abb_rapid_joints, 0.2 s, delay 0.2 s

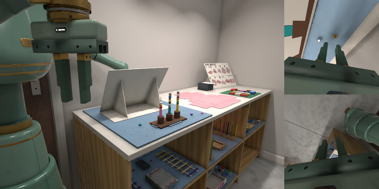R joints 23 7 -20 99 121 164 35, 417 -168 1073, 0 0 -100, -100 -8 0, 26. L joints -9 38 22 51 55 -64 -136, 196 664 860, 7 18 -98, -92 38 0, 23. Torso joints 567. Base. Camera 607 -412 1142, -26 94 -23, 96 27 0
T_ROB_R: MoveAbsJ [23.2,6.6,-19.9,99.3,120.7,164.1,34.7], vmax, fine, tool0;
T_ROB_R: g_MoveTo 25.6;
T_ROB_L: MoveAbsJ [-8.7,37.8,22.2,50.9,55.4,-63.8,-135.5], vmax, fine, tool0;
T_ROB_L: g_MoveTo 22.8;
Set_torso [567.4];
Set_base [0.0,0.0,0.0];

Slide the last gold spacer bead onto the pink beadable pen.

T_ROB_L: MoveAbsJ [-8.3,36.8,21.3,47.5,54.6,-59.7,-138.3], vmax, fine, tool0;
Set_base [-0.1,0.1,0.0];
